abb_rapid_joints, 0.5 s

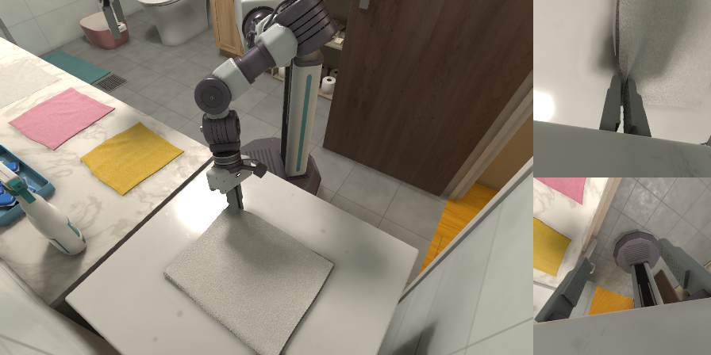R joints 150 -14 -147 72 -22 74 -165, 517 47 1077, 0 0 -100, 0 -100 0, 104. L joints 13 124 -42 111 -62 -1 56, 234 677 871, -4 40 -91, 71 66 26, 7. Torso joints 574. Camera 245 1117 1540, -12 -62 -77, -98 18 0
T_ROB_R: MoveAbsJ [149.6,-14.2,-146.5,72.2,-21.8,73.8,-165.4], vmax, fine, tool0;
T_ROB_R: g_MoveTo 104.0;
T_ROB_L: MoveAbsJ [13.4,124.2,-41.5,111.2,-61.7,-0.8,56.0], vmax, fine, tool0;
T_ROB_L: g_MoveTo 6.7;
Set_torso [574.3];

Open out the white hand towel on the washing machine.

T_ROB_L: MoveAbsJ [24.8,129.7,-56.4,121.2,-54.5,-5.3,45.0], vmax, fine, tool0;
T_ROB_L: g_MoveTo 4.5;
